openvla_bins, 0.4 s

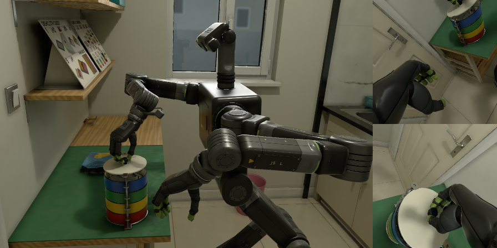R -216 123 1128, -3 95 31, -73 19 -66, 14, tips 16 33 123, 21 63 125, 4 61 126, -13 56 121, -28 58 110. L -19 220 793, -4 95 31, 93 15 -35, 50, tips 15 -15 125, 21 -79 126, 4 -80 125, -13 -79 122, -27 -82 109. Base. Camera 700, 3 -95 -31

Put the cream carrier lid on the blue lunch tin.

128 133 129 128 128 128 0 127 128 129 128 127 128 128 128 128 128 128 128 128 128 128 128 128 128 128 128 128 133 128 128 128 128 128 128 128 128 128 128 128 128 128 128 128 128 128 128
